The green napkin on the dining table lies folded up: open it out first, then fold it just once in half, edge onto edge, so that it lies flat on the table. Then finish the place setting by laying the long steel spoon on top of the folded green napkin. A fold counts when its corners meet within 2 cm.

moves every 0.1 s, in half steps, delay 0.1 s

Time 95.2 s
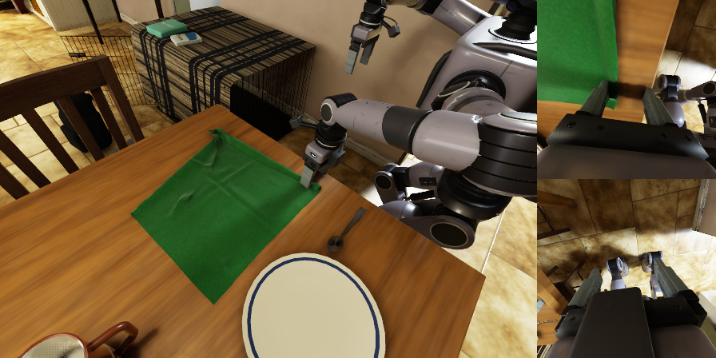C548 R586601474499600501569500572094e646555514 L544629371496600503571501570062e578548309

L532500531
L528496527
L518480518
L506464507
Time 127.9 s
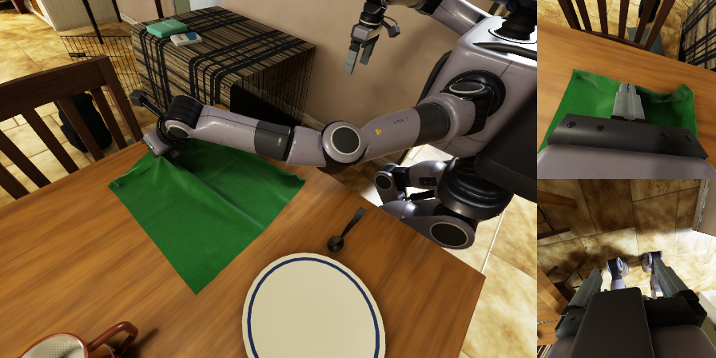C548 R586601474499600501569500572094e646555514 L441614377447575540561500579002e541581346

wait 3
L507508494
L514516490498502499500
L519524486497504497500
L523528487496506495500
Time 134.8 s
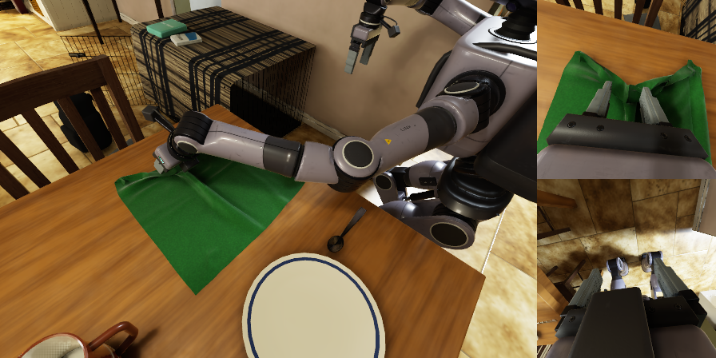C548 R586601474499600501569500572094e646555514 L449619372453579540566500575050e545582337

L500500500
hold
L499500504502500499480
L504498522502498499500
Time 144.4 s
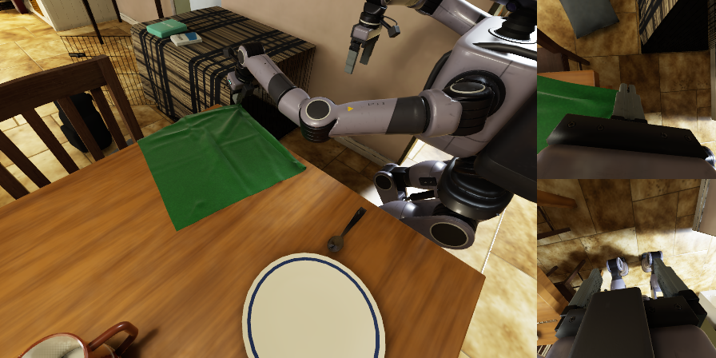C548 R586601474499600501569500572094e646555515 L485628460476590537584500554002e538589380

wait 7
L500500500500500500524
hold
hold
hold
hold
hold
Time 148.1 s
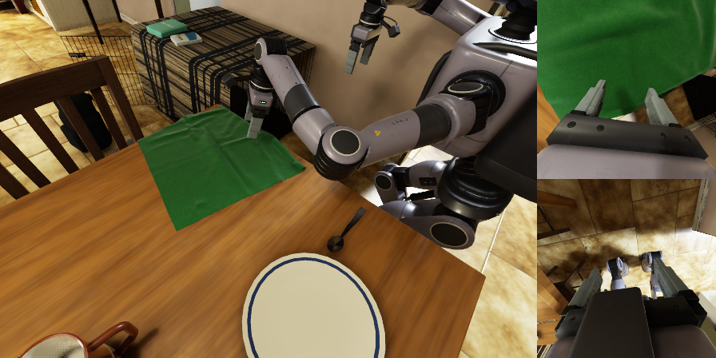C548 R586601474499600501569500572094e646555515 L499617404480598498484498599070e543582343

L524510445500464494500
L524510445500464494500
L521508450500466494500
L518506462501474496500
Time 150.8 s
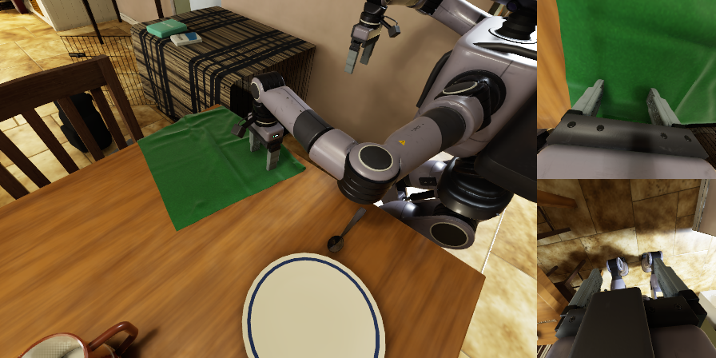C548 R586601474499600501569500572094e646555514 L508630388500600499446501584076e550579329

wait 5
L500502500
hold
hold
L506502500
L518502497500496500500
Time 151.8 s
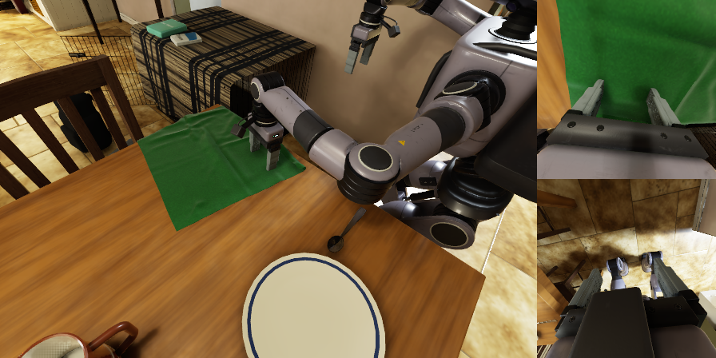C548 R586601474499600501569500572094e646555514 L508630388500600500446500584076e550579328

L531504493500490500500
L542504492500486500500
L546504493502484499500
L547504491502484499500
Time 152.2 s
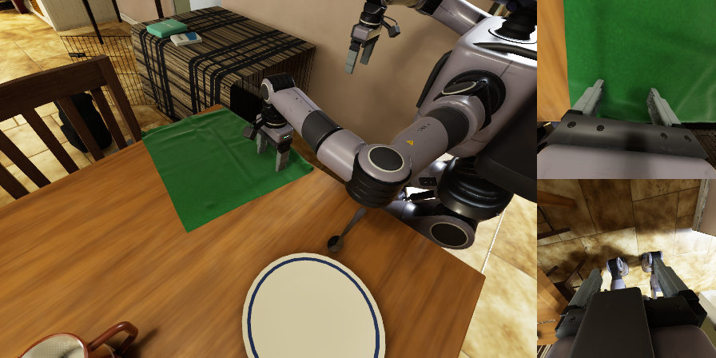C548 R586601474499600501569500572094e646555514 L515630386500600499440500580076e553576325

L549504490502484499500
L549504490500482500500
L543504492500484500500
L534504495502488499500
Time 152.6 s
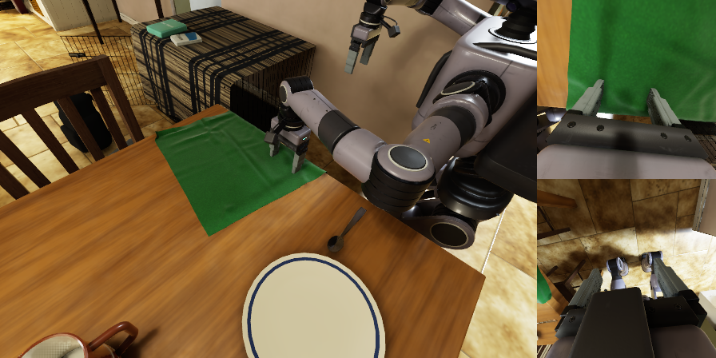C548 R586601474499600501569500572094e646555515 L525629384500600499431500572076e557572320

L522504498
hold
L504504499500498500500
hold
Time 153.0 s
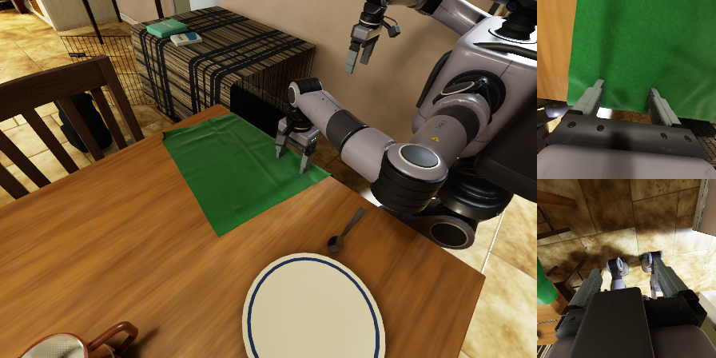C548 R586601474499600501569500572094e646555514 L529629384500600500428500569076e559569318

hold
hold
hold
hold
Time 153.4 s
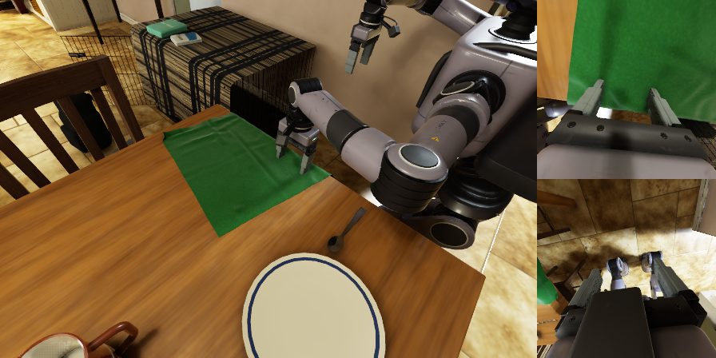C548 R586601474499600501569500572094e646555514 L529629384500600500428500569076e559569318

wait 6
L498504499
L492504492
L483504484
L476502475
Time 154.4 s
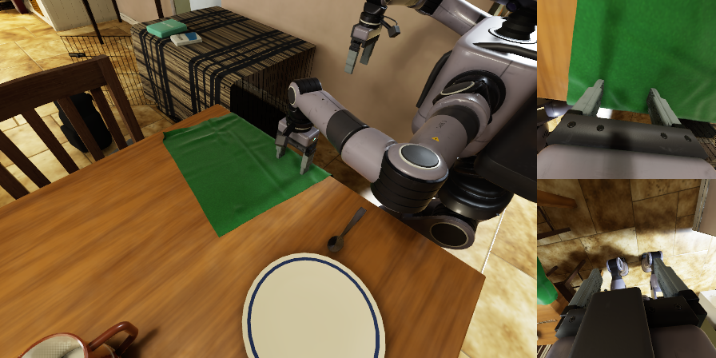C548 R586601474499600501569500572094e646555514 L529629383500600500428500569076e559569318

L474500474
L481488483
L488474493
L471464500497506505500
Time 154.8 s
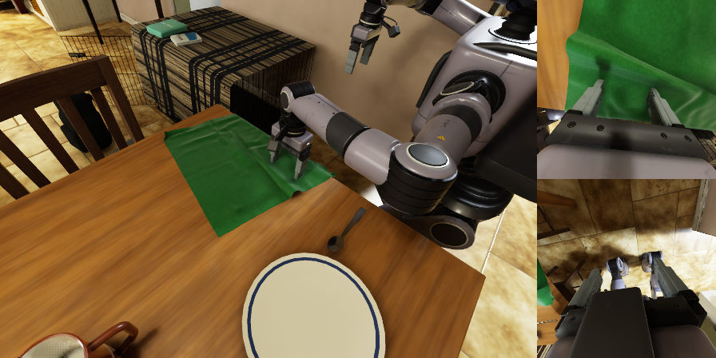C548 R586601474499600501569500572094e646555515 L524629379500600500428500569076e561567316

L447468503493514510500
L422478503489520513500
L407486503488522516500
L401490503488524516500
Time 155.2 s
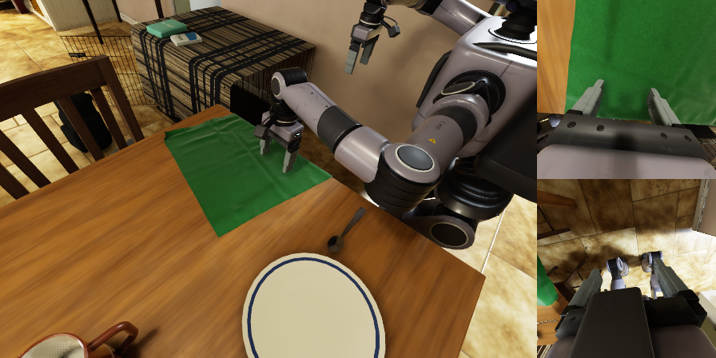C548 R586601474499600501569500572094e646555514 L514622379494600496434499575076e557571320

L401492503486524518500
L402494505486524518500
L402498507487524520500
L407506508490524522500
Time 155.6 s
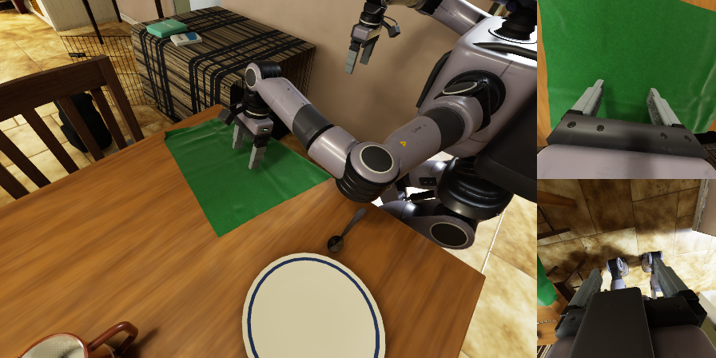C548 R586601474499600501569500572094e646555514 L494621380482598489448499585076e549579330

L410512511490526522500
L412516512490526524500
L415518514492524523500
L430514509493520521500
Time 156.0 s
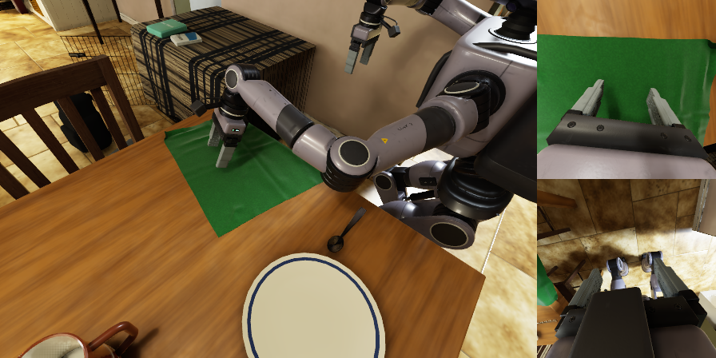C548 R586601474499600501569500572094e646555515 L475623382466593487464500593076e545584339

L448510508494514514500
L473506506496508509500
L490502503
hold
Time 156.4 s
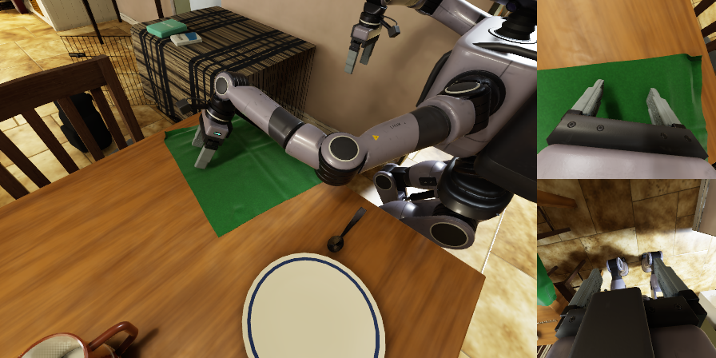C548 R586601474499600501569500572094e646555514 L464625384455589488474500597076e543586344

hold
hold
hold
L501500498
L502502493501500502500
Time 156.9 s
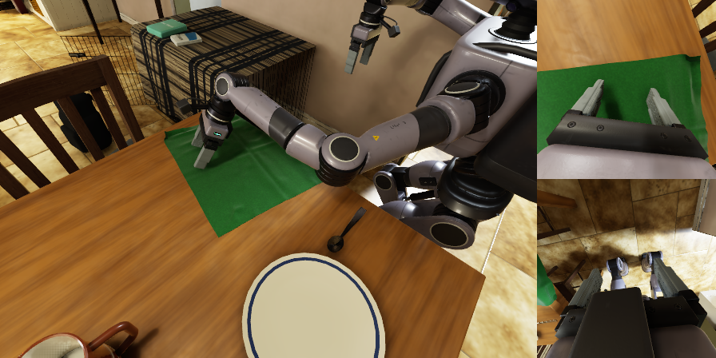C548 R586601474499600501569500572094e646555514 L464625384455588488475500597076e543586344

L502502491501500504500
L504502491499500504500
L504502493
L502502493499500502500
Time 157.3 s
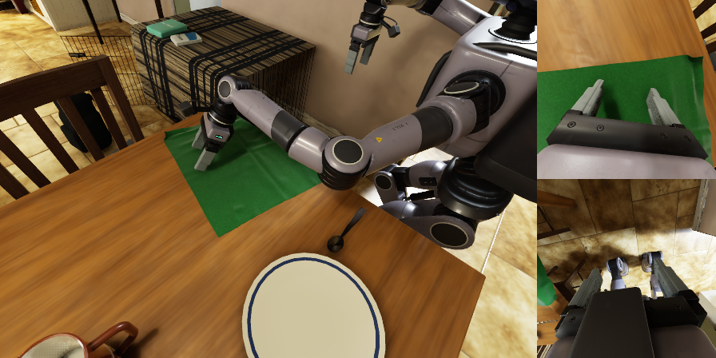C548 R586601474499600501569500572094e646555514 L464626382452587488475500597076e544585341

L500506494
L501510498
L500512500
L500512500
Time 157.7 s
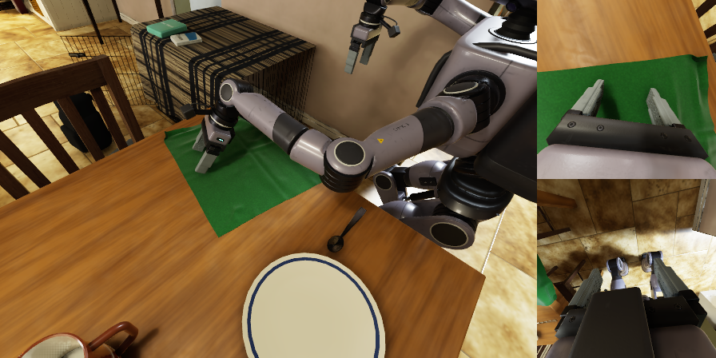C548 R586601474499600501569500572094e646555514 L464627381452587488475500597076e545585340

L500512500
L500512500
L500500500
hold
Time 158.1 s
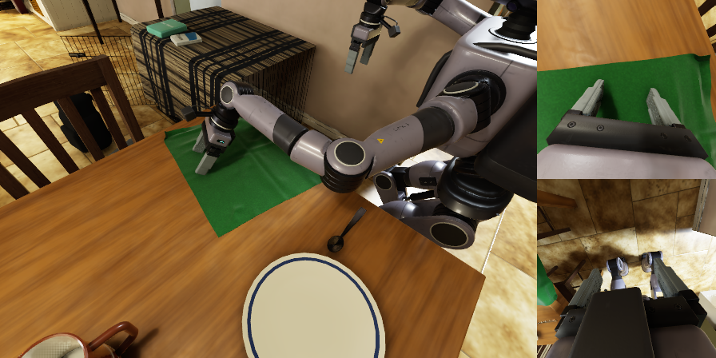C548 R586601474499600501569500572094e646555514 L464628381451586487475500597076e545586340

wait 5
L500502500
hold
hold
hold
L496502495501500502500
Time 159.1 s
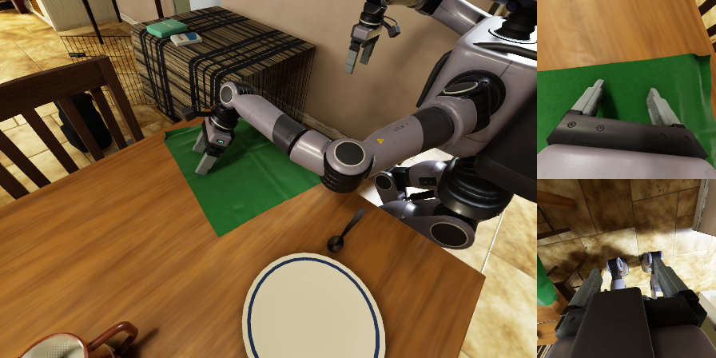C548 R586601474499600501569500572094e646555514 L464628381452587487475500597076e545586340

L489502482499500504500
L481504468499498504500
L473504456498496507500
L471502450498496509500
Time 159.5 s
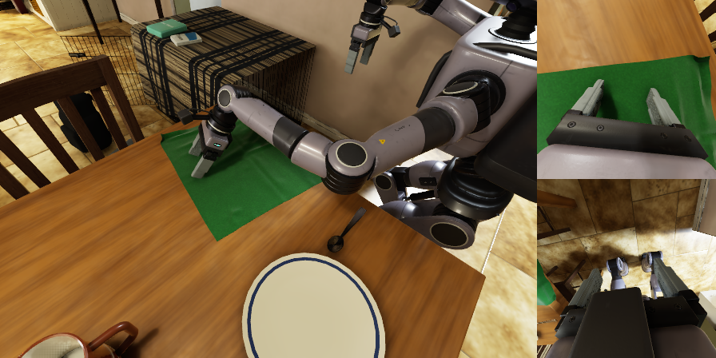C548 R586601474499600501569500572094e646555514 L462628377449585487474500596076e545585338

L470504446498496509500
L468504447498496507500
L469502449496496507500
L469502449496496509500
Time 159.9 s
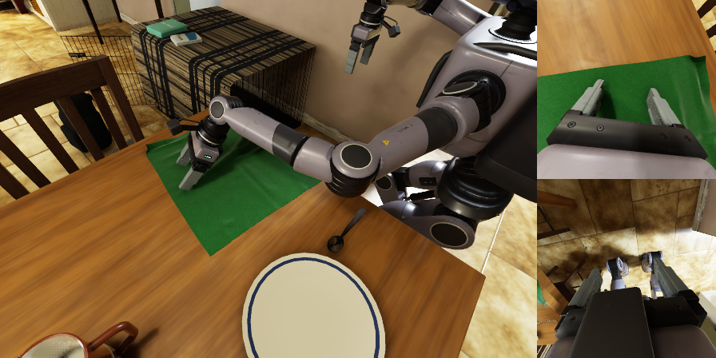C548 R586601474499600501569500572094e646555515 L455628367445582483471500596076e546585336

L468502447496496509500
L468502447496496509500
L469502449498496509500
L471502448496496509500
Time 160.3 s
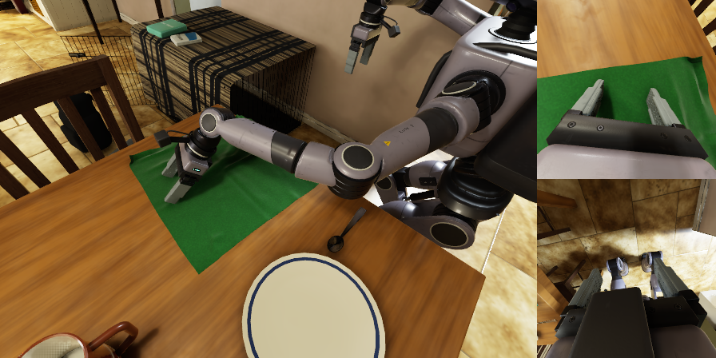C548 R586601474499600501569500572094e646555515 L449628356440578480468500595076e547584335

L471502448496496507500
L472502454498496507500
L478504465498496507500
L485504477
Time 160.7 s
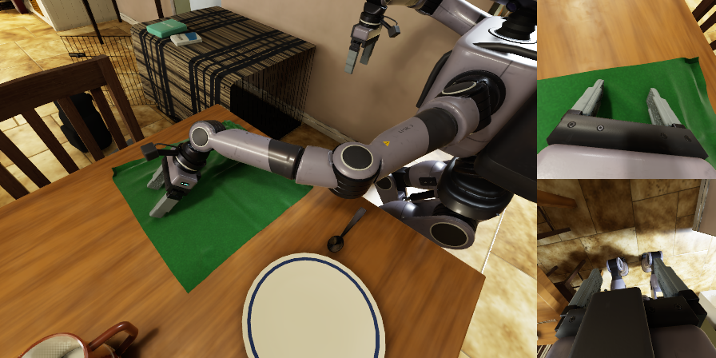C548 R586601474499600501569500572094e646555515 L443628346437574477466500594076e547584335

hold
hold
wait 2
L501484502
L505470511499502498490
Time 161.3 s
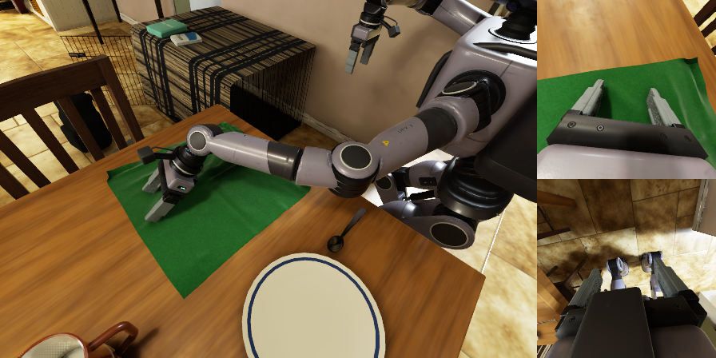C548 R586601474499600501569500572094e646555514 L442628344436573476465500594076e546585336

L515464539503506495460
L526472572504510491460
L532480591503514489460
L535484596503514487460
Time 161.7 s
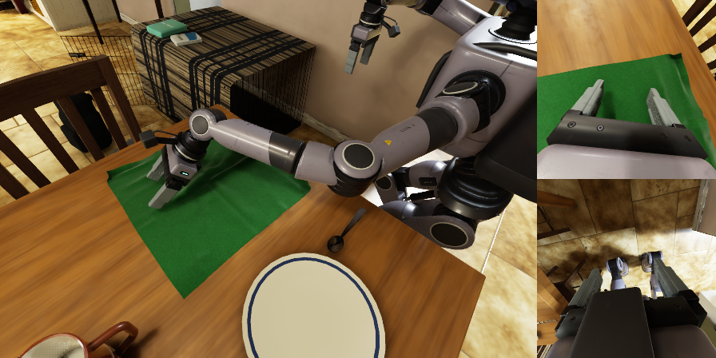C548 R586601474500600501569500572094e646555514 L445622352438575479469500595072e546583336

L535486594504514486483
L535488594504514486500
L537492594503512489500
L539498593502510491500
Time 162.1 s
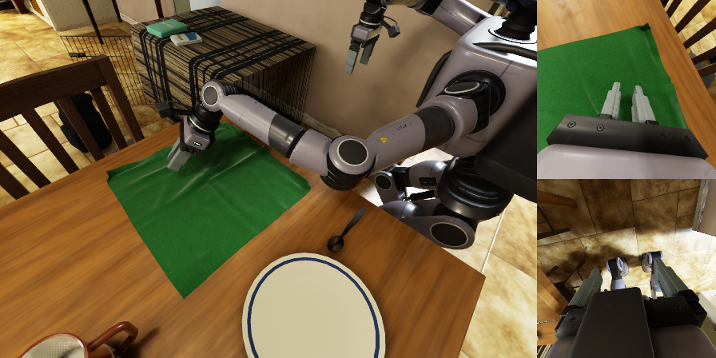C548 R586601474500600501569500572094e646555514 L453618372443581488479500598024e544584340

L540506590502510493500
L542510590500510494500
L542512590500508494500
L542512590500508494500
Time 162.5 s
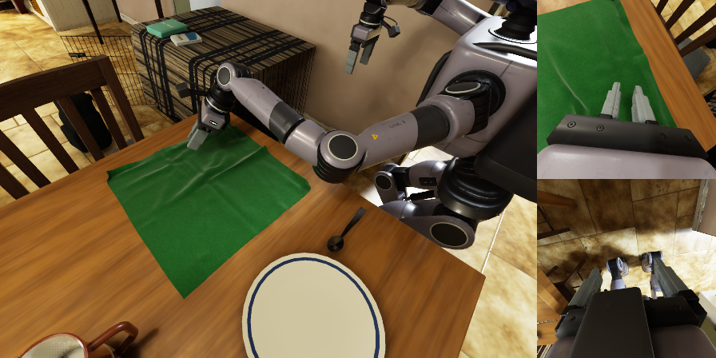C548 R586601474499600501569500572094e646555514 L461619391447584492486500599024e542586346

L543512587500508494500
L544512589500508494500
L542512590502508493500
L541510586502508493500
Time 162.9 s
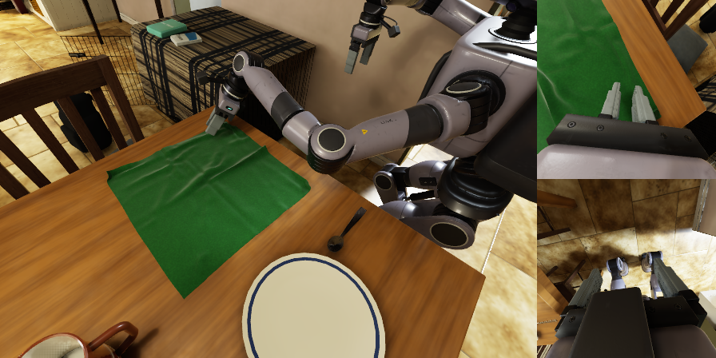C548 R586601474499600501569500572094e646555514 L470621410450587495492501600024e540589355

L534508569501508496500
L525506551
L514504527
L505502511
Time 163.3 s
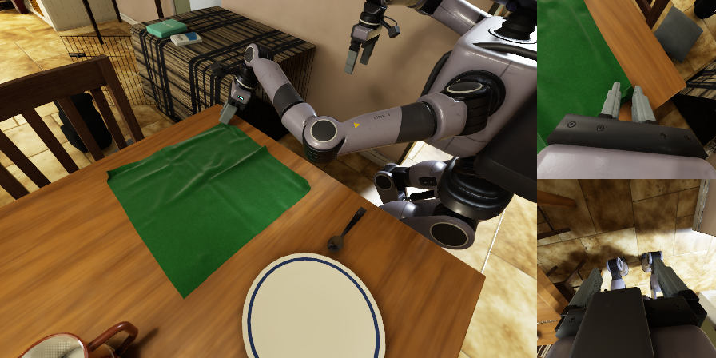C548 R586601474499600501569500572094e646555514 L478623425453588498497500600024e539591364

hold
hold
L486512494499502498500
L474522491
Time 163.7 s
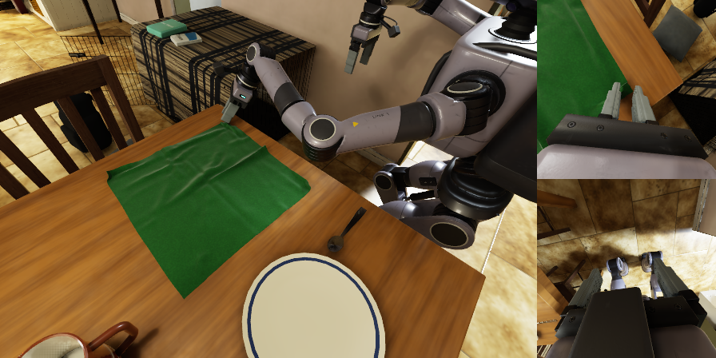C548 R586601474499600501569500572094e646555514 L478623426453588498497500600024e539591365

L479518493
L493506498
hold
hold
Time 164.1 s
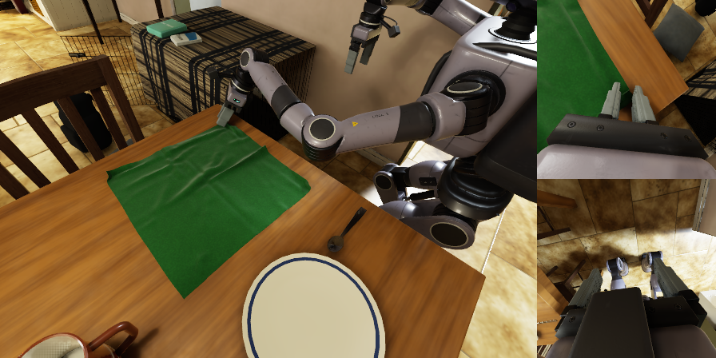C548 R586601474499600501569500572094e646555514 L475626425454589499498500600024e539591366

hold
L500504500
L500510500
L500514500
L500512500
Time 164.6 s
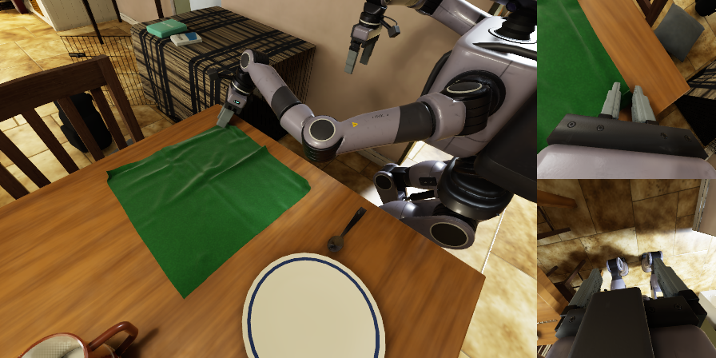C548 R586601474499600501569500572094e646555514 L475627425454589499498500600024e539592366

L500512500
L500500500
hold
hold
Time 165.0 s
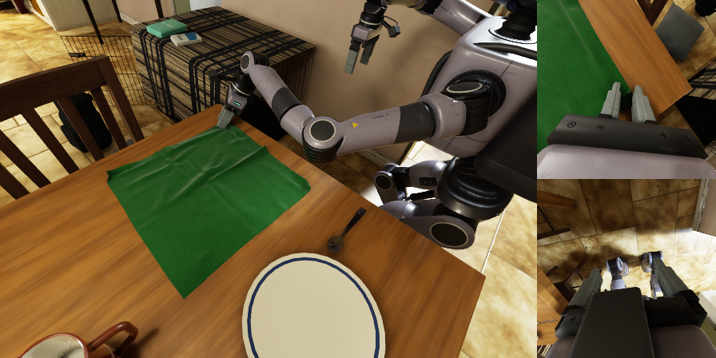C548 R586601474499600501569500572094e646555514 L475628425453588499498500600024e539592366

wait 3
L500502500
L499504502
L492506508
L486506516
L481506522
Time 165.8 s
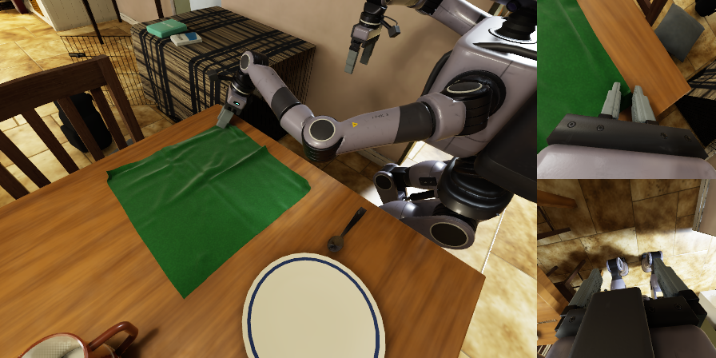C548 R586601474499600501569500572094e646555514 L474628426453588499498500600023e539592367

L483506521500500500490
L489506513500500500490
L495506505500500500490
L498506501500500500490
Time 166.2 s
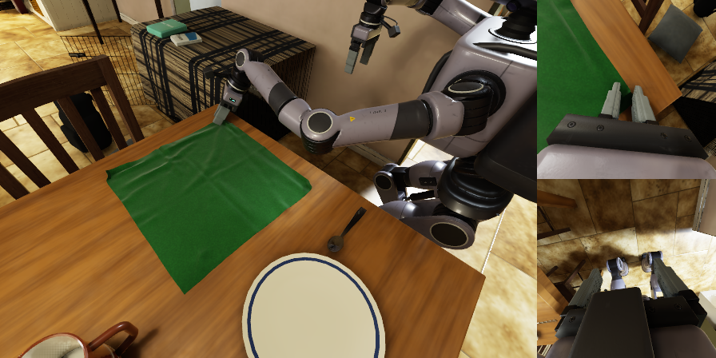C548 R586601474499600501569500572094e646555514 L471628430453588499497500600022e539591372

L500506500500500500493
L500506500500500500493
L500506500500500500493
L499506498499500498495
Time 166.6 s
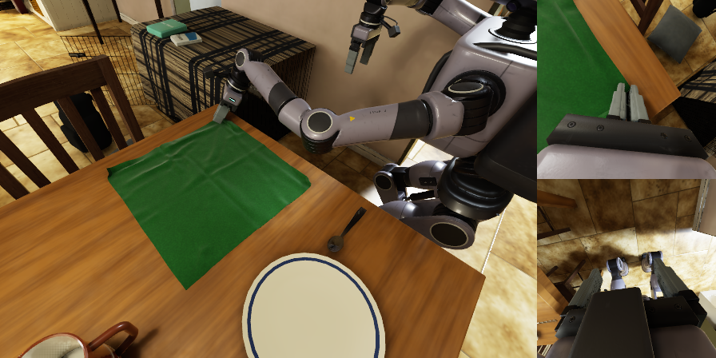C548 R586601474499600501569500572094e646555514 L471628430453588499498500600006e539591372

hold
hold
hold
hold
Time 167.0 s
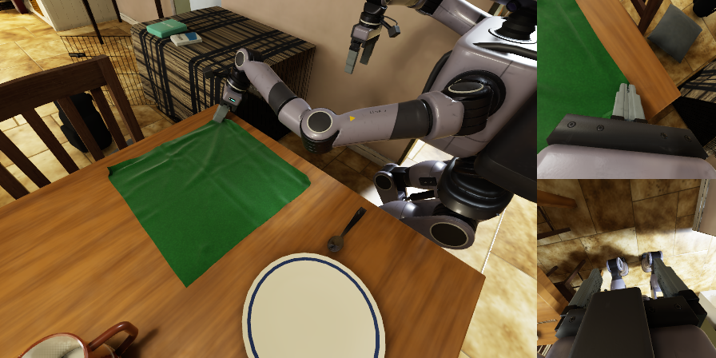C548 R586601474499600501569500572094e646555514 L471628430454589499498500600002e539591372

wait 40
L511470487501490498500
L522434473505482495500
L528410467507478496500
L529418469505480495500
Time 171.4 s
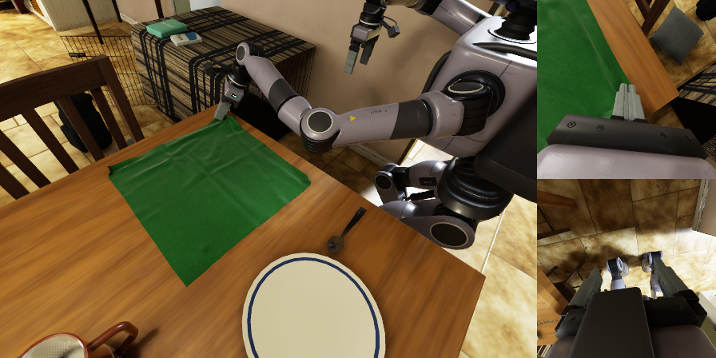C548 R586601474500600501569500572094e646555515 L473622427455589498491498600002e538589370

L517448481503486495500
hold
L500498500500498500500
L500500500
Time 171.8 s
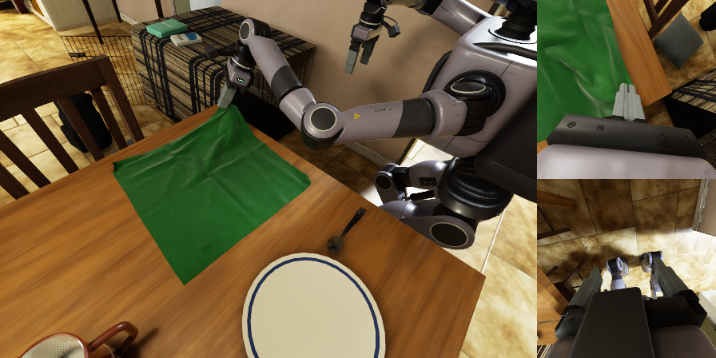C548 R586601474499600501569500572094e646555514 L477610423458591496481496598002e537585368

hold
hold
hold
L511484488504492501500
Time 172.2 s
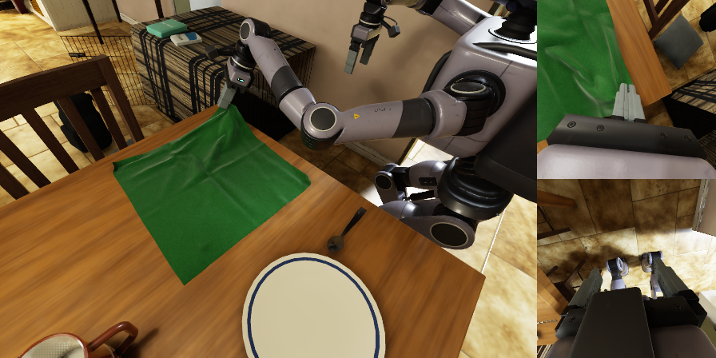C548 R586601474499600501569500572094e646555514 L477610423458590495481496598002e537585368

L524466475507482502500
L537448461512474505500
L545442454516470506500e503478445
L548444451518468505500e507470436
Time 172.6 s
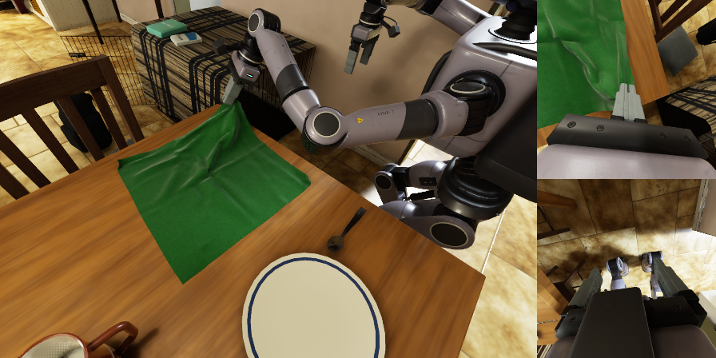C548 R586601474500600501569500572094e646555514 L483602417456589495468489594002e538584363

L548452451519468507500e511468435
L547464453519468509500e514482440
L545472454519470509500
L545480454520470511500
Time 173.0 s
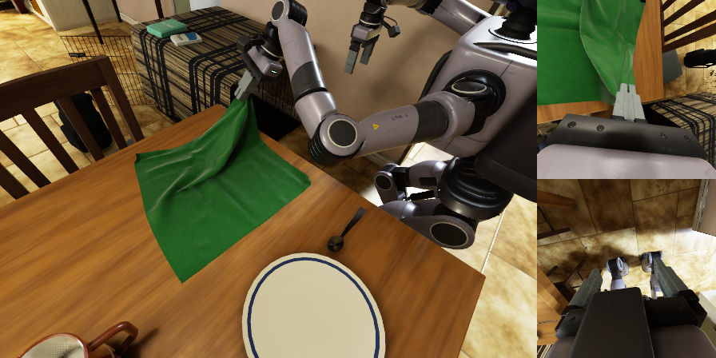C548 R586601474499600501569500572094e646555515 L493593407451587497449474582002e540579349

L545484454520470511500
L547490452520470505500
L548496451520468498500
L550504450519468495500
